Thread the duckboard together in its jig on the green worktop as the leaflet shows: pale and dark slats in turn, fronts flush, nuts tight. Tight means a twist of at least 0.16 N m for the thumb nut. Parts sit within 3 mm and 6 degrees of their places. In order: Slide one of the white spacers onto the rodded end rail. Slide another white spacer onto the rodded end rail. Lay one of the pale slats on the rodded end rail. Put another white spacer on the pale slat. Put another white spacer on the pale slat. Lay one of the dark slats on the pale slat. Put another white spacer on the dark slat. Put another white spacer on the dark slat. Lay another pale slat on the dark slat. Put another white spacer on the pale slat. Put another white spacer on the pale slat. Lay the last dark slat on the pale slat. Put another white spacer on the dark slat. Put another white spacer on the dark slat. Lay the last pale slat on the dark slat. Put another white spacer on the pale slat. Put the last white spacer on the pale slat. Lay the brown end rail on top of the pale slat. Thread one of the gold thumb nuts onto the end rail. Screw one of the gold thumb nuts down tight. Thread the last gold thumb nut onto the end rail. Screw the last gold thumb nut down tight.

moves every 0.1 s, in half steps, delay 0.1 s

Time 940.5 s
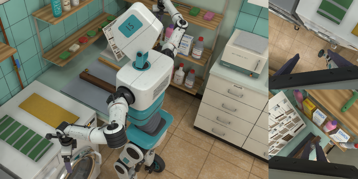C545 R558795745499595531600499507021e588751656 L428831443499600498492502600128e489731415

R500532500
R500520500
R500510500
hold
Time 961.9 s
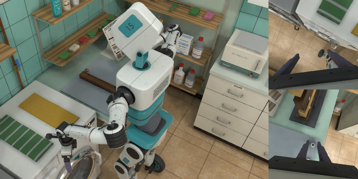C545 R524855649511595529593500464037e580763659 L428831443499600498492502600128e489731415

R500514500
R500512500
R500508500
hold
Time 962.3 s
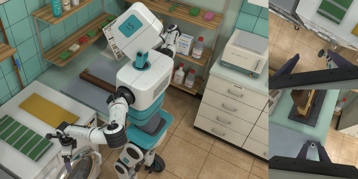C545 R524858649512595529593500464037e578764660 L428831443499600498492502600128e489731415

hold
R500500500500500500464
hold
hold
hold
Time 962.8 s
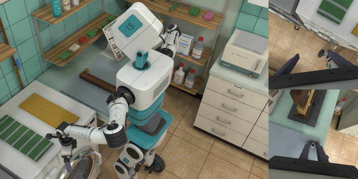C545 R524859649511595529593500464020e578764660 L428831443499600498492502600128e489731415

hold
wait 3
R501482502
R499460503
R494440501
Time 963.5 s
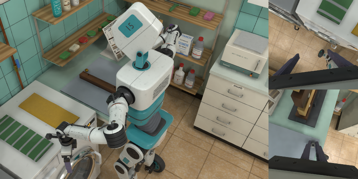C545 R524856649511595529593500464020e579764659 L427831443499600498492502600128e489731415

R489426504499498498500
R477424513499496498500
R466426521502494499500
R458428523502492499500
